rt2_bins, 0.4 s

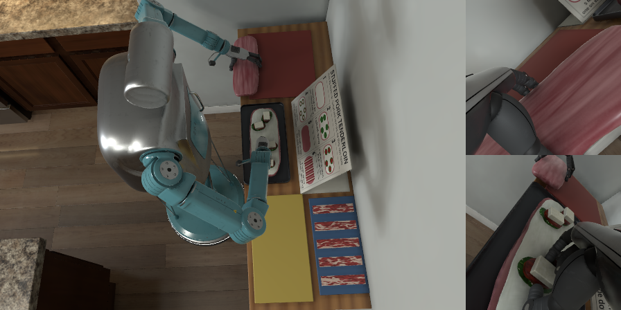R 337 -22 886, 0 0 -100, 25 97 0, 23, tips 16 20 107, 16 73 108, 6 44 65. L 328 430 864, 23 -8 -97, -95 17 -25, 96, tips 19 25 116, 22 -114 119, 2 -110 120. Base. Camera 288 -636 2367, -4 39 -92, 99 -11 -9

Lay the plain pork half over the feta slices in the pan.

0 128 128 131 128 128 128 192 128 128 128 128 128 128 128 128 132 128 128 128 128 128 128 0 128 128 128 128 128 128 129 129 128 128 128 128
